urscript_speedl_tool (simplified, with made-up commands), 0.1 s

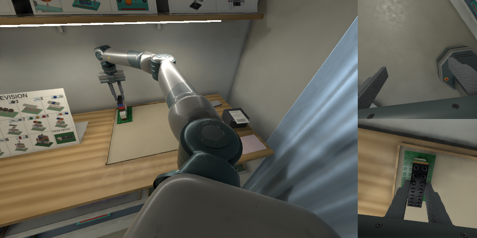R -373 443 706, -1 100 0, 96 1 29, 31. L -569 157 -417, 0 100 0, 30 0 95, 128. Base. Head -72 41. Camera 580, 0 66 75, 100 0 0

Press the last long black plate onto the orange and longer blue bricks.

right: speedl(in_tool([0.000, 0.000, 0.000, 0.00, 0.00, 0.00]), a=5)
right: rq_move(254)
left: speedl(in_tool([0.000, 0.000, 0.000, 0.00, 0.00, 0.00]), a=5)
left: rq_move(0)
set_base([0.000, 0.000, 0.00])
set_head([0.00, 0.00])
